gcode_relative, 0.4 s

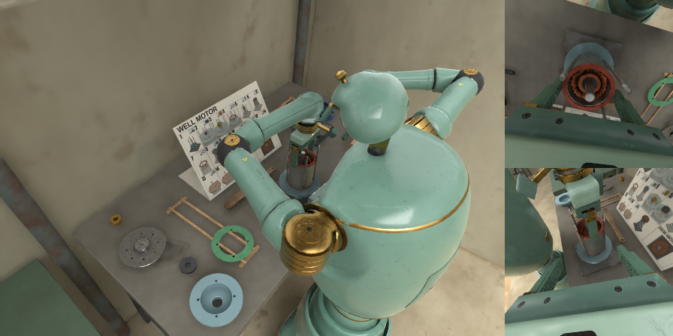R 349 -257 235, 6 82 -57, 100 -7 0, 100. L 366 -122 184, 0 0 -100, -10 99 0, 91. Base. Camera -113 577 952, 51 -49 -70, -70 -71 -1

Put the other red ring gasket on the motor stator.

T2 G91 G1 X0.2 Y0.7 Z-3.2 A0.0 B0.0 C0.0 S88.5
